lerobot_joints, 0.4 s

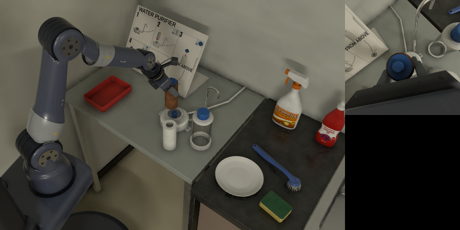R joints 25 31 91 -14 27 -156, 546 -250 181, 42 -32 -85, -60 -80 -1, 53. Torso joints 533. Camera -407 -650 1109, 64 27 -72, 39 -92 1
{"j1.pos": 24.6, "j2.pos": 31.0, "j3.pos": 91.3, "j4.pos": -14.1, "j5.pos": 27.1, "j6.pos": -156.4, "grip.pos": 48, "t1.pos": 533.3}

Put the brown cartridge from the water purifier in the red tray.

{"j1.pos": 14.2, "j2.pos": 26.4, "j3.pos": 97.1, "j4.pos": -13.7, "j5.pos": 26.1, "j6.pos": -157.5, "grip.pos": 39, "t1.pos": 533.2}
